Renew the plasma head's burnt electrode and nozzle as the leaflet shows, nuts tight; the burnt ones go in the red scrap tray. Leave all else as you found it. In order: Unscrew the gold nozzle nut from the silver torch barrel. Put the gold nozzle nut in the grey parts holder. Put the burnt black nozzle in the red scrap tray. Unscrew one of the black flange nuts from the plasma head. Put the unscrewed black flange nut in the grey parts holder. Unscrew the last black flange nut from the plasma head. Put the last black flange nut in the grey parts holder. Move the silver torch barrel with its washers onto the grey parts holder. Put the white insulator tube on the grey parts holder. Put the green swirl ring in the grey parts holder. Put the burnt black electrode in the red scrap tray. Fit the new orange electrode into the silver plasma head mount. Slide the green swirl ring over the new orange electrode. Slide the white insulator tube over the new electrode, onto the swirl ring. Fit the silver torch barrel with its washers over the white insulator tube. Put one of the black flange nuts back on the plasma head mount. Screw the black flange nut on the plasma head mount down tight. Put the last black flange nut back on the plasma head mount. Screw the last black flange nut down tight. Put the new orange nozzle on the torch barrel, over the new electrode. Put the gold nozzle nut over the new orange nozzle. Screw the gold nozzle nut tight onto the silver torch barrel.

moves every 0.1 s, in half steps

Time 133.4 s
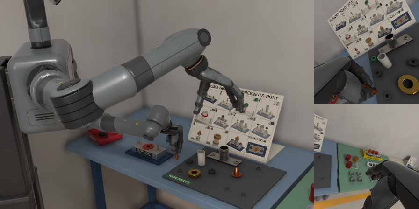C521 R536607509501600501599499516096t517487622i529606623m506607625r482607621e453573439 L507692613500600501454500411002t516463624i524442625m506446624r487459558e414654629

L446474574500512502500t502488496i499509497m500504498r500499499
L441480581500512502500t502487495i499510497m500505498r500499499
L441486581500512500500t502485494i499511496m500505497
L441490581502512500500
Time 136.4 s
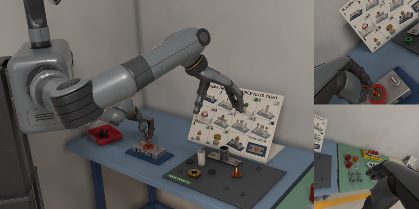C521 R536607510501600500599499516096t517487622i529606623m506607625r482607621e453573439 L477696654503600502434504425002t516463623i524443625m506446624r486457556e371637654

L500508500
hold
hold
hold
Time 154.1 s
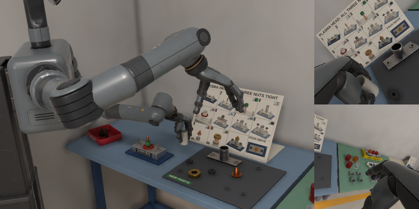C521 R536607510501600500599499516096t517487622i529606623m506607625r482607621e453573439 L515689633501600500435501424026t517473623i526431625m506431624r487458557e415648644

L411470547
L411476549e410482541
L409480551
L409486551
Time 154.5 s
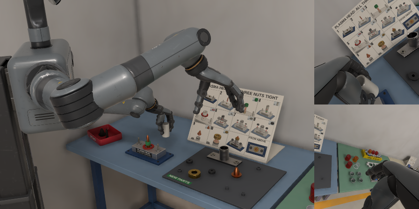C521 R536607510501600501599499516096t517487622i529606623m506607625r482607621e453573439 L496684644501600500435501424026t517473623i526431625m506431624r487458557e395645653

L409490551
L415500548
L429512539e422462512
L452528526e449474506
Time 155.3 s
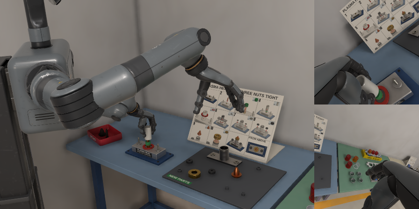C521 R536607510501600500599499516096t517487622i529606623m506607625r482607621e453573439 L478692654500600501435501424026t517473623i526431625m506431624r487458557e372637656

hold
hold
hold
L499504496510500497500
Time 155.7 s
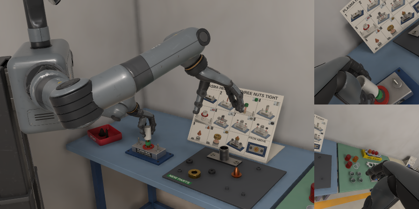C521 R536607510501600500599499516096t517487622i529606623m506607625r482607621e453573439 L478691654501600502435502424026t516474623i525432625m506432624r486457556e372637656

L497508490519500496500
L496512485525500495500
L496512485525500493500
L497510490517500496500
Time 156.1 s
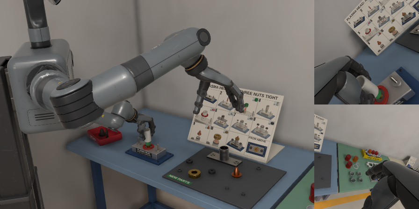C521 R536607509501600500599499516096t517487622i529606623m506607625r482607621e453573439 L477694652504598519435517426026t516474623i525432625m506432624r486457556e373639653

L500508496
L500506502
L500502504t502489498
L499500506
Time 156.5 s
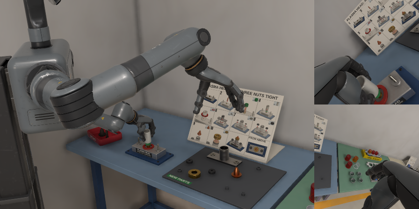C521 R536607510501600500599499516096t517487622i529606623m506607625r482607621e453573439 L477695652504598520435518426026t516474623i525432625m506432624r486457556e373640652

L501500504
L500504502
L500506500498502500500
L500504502490502501500
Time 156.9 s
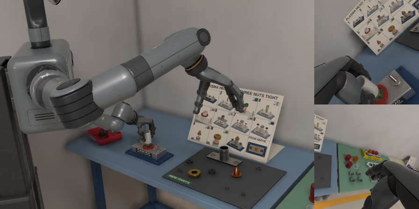C521 R536607509501600500599499516096t517487622i529606623m506607625r482607621e453573439 L477696653504598519434517427026t516474623i525432625m506432624r486457556e373639652

L501502508480500501500
L501502508476498501500
L499502508476500501500e494486513
hold
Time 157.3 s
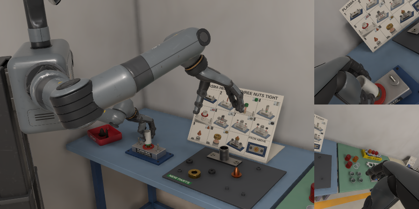C521 R536607510501600500599499516096t517487622i529606623m506607625r482607621e453573439 L477697654503600502434504425026t516474623i525432625m506432624r486457556e371637654

L500500502496500501500
hold
hold
L500512500498500500500
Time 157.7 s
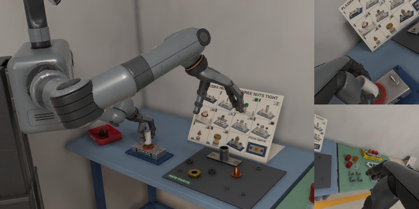C521 R536607509501600500599499516096t517487622i529606623m506607625r482607621e453573439 L477697654503600501434503425026t516474623i525432625m506432624r486457556e371637655

L500524502
L500522502498500500500
L500514500
L500510500
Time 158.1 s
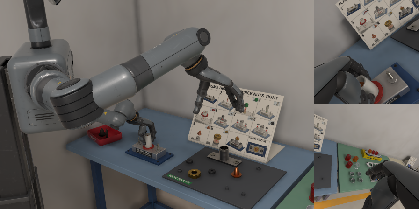C521 R536607510501600500599499516096t517487622i529606623m506607625r482607621e453573439 L477702654503600500434502425026t516474623i525432625m506432624r486457556e372638654

L500510500
hold
hold
Lt502491498i500505499m500503499
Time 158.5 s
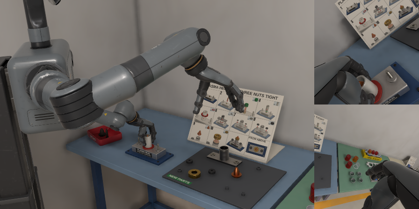C521 R536607509501600500599499516096t517487622i529606623m506607625r482607621e453573439 L477702654503600500434502425026t516474623i525431625m506432624r486457556e372638654

Lt501497500i500502500m500501500
Lt500501500i500499500m500499500
Lt500501500i500499500m500499500
Lt500502500i500498500m500498500
Lt500502500i500498500m500498500
Lt500507500i501494500m500494500r500501502
Lt500507500m500494500r500501505
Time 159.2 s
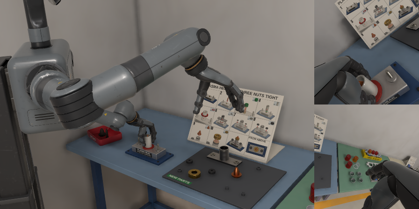C521 R536607510501600500599499516096t517487622i529606623m506607625r482607621e453573439 L477703654503600500434502425034t516478624i526427625m506428624r486457556e372638654

Lt501506500r500501505
Li500498500r500501505
Lr500501505
Lr500501505
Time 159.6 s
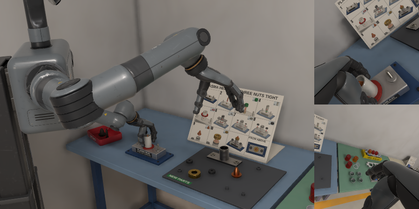C521 R536607509501600500599499516096t517487622i529606623m506607625r482607621e453573439 L477703654503600500434502425044t517483624i526423625m506423624r487459563e372638654

hold
hold
L498480500t500505500i500495500m500495500
L498456500
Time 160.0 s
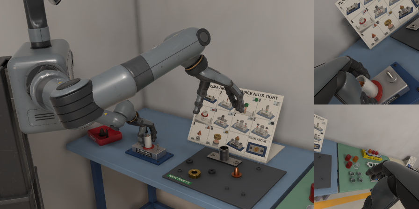C521 R536607510501600500599499516096t517487622i529606623m506607625r482607621e453573439 L477701654503600500434502425046t517485624i526422625m506422624r487459566e371638654

L500438500e498484518
L504430499
L527442491
L555462483500500502500
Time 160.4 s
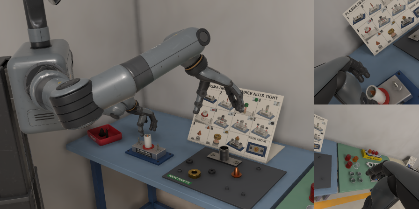C521 R536607510501600500599499516096t517487622i529606623m506607625r482607621e453573439 L479687653503600500435502424054t517488624i527418625m506418624r487459566e373636657

L580476476
L594486472e603532495
L601494468e610528490
L599498466e607522481
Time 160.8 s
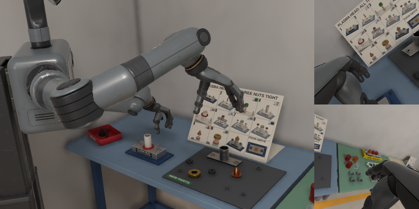C521 R536607510501600500599499516096t517487622i529606623m506607625r482607621e453573439 L499684647502600500435501424054t517488624i527418625m506418624r487459566e395643655

L597500466500502500500
L599500468
L601504468502500500500
L601508468
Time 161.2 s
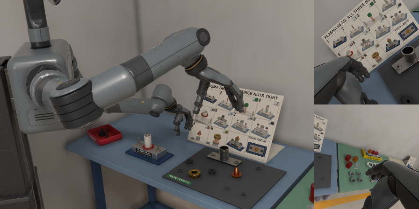C521 R536607510501600500599499516096t517487622i529606623m506607625r482607621e453573439 L521684640501600500434501425054t517488624i527418625m506418624r487459566e417645649

L601510468500500500500
L597512470e589478463
L597518468e590472459
L595522470
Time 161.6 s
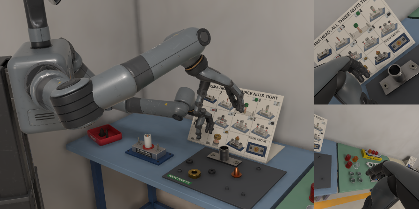C521 R536607509501600500599499516096t517487622i529606623m506607625r482607621e453573439 L543687633500600500434500425054t517488624i527418625m506418624r487459566e439641640

L592530471
L584538474
L552538484
L523534493500500498500
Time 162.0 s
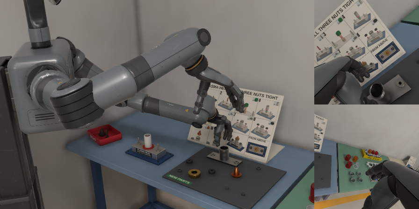C521 R536607509501600500599499516096t517487622i529606623m506607625r482607621e453573439 L560694627500600500434500425054t517488624i527418625m506418624r487459566e455633626

L504522499
L498508502
hold
hold
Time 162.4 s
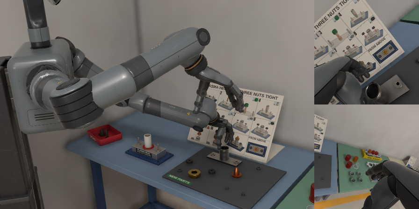C521 R536607510501600500599499516096t517487622i529606623m506607625r482607621e453573439 L560697627500600500434500425054t517488624i527418625m506418624r487459566e455633625

L500518500
L500536500500502500500
L500550498
L500558500500500500500
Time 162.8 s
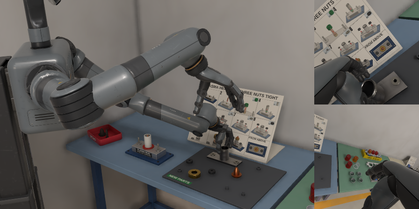C521 R536607509501600500599499516096t517487622i529606623m506607625r482607621e453573439 L560704627500600500434500425054t517488624i527418625m506418624r487459566e457632621

L500548500
L500528500
L500512500
hold
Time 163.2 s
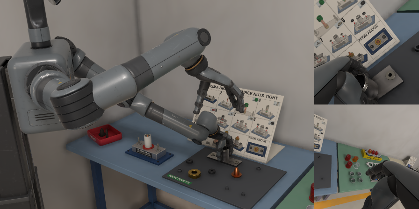C521 R536607509501600500599499516096t517487622i529606623m506607625r482607621e453573439 L560711627500600500434500425054t517488624i527418625m506418624r487459566e459630615

hold
hold
Lt500496500i500503500m500502500
Lt500490500i499508500m500508500
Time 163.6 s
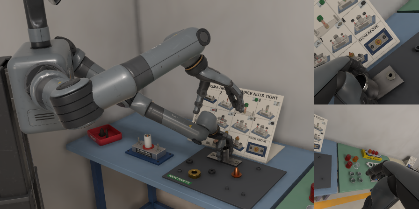C521 R536607510501600500599499516096t517487622i529606623m506607625r482607621e453573439 L560711627500600500434500425053t517488624i527419625m506419624r487459566e459630615

Lt500487500i499512500m500512500
Lt500489500i499512500m500512500
Lt500501500i500502500m500502500
Lt501494499i500503499m500500499r500500499
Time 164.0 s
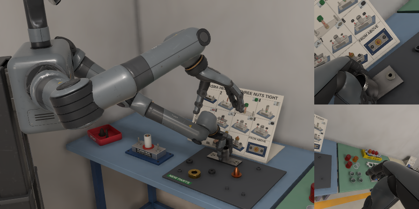C521 R536607510501600500599499516096t517487622i529606623m506607625r482607621e453573439 L560711627500600500434500425037t517481624i526427625m506428625r487459566e459630615

Lt502484496i500506498m500503498r500500497
Lt502479495i499508498m500507498
Li499509498m500507498r500500497
Lt501480495i499513497m500510497r500500497
hold
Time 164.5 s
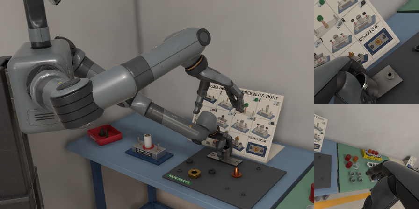C521 R536607509501600500599499516096t517487622i529606623m506607625r482607621e453573439 L560711627500600500434500425034t517478623i526427625m506428624r487459562e459630615

Lr500500497
hold
Lr500499497
hold
hold
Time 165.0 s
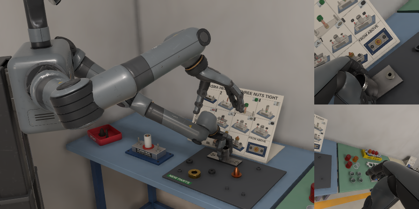C521 R536607509501600500599499516096t517487622i529606623m506607625r482607621e453573439 L560711627500600500434500425034t516478623i526428625m506428624r487458558e459630615

L498496498t502480495r500499498
hold
hold
L500498502
hold
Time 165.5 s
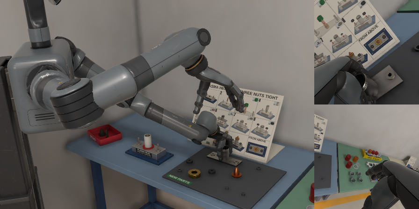C521 R536607510501600500599499516096t517487622i529606623m506607625r482607621e453573439 L560711627500600500434500425034t516478623i526428625m506428624r486458556e459630616

L500494500
L500486500
L492470501
L477448505
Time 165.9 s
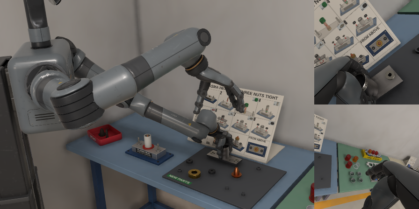C521 R536607509501600500599499516096t517487622i529606623m506607625r482607621e453573439 L560708627500600500434500425034t516478623i526428625m506428624r486458556e457632619

L460430515e442542561
L434430524
L416438530
L405450532
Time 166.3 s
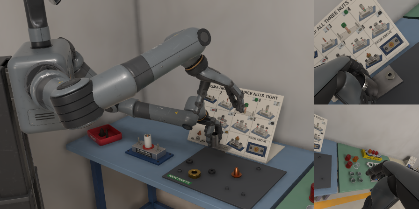C521 R536607510501600500599499516096t517487622i529606623m506607625r482607621e453573439 L547694632501600500434501425034t516478623i526428625m506428624r486458556e441642633

L401458532
L399466532
L399470534e410516543
L399474534500498502500e408508539
